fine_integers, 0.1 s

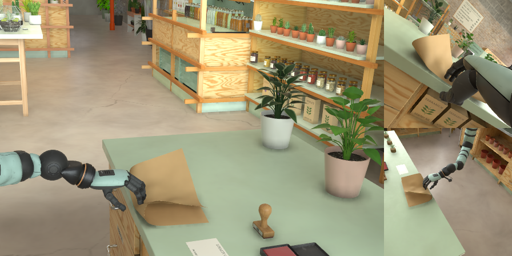R 433 176 901, 46 1 -89, 89 2 46, 35, tips 15 24 124, 23 73 125, 5 75 125, -13 73 122, -33 71 110. Base. Camera 236 -981 1482, 29 91 -30, 96 -29 4
43268,17630,90142,19311,19789,4855,3541,1485,2361,12432,2286,7343,12535,500,7461,12530,-1308,7278,12175,-3310,7107,10955,0,0,0

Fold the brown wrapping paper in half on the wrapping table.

43238,17660,90537,20244,20768,3259,3291,1493,2334,12434,2286,7043,12535,500,7240,12531,-1304,7139,12174,-3292,7146,10955,4,1,0
